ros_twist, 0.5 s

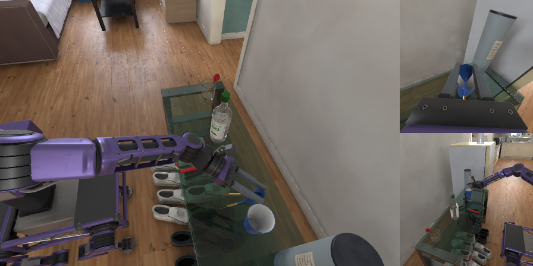R 789 -298 224, 72 -61 -33, -61 -78 11, 30. Camera 554 -433 753, 19 57 -80, 97 -25 4

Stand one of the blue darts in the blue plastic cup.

twist: {linear: {x: 0.015, y: -0.119, z: 0.088}, angular: {x: -0.07, y: -0.50, z: -0.24}}
gripper: {position: 0.018}
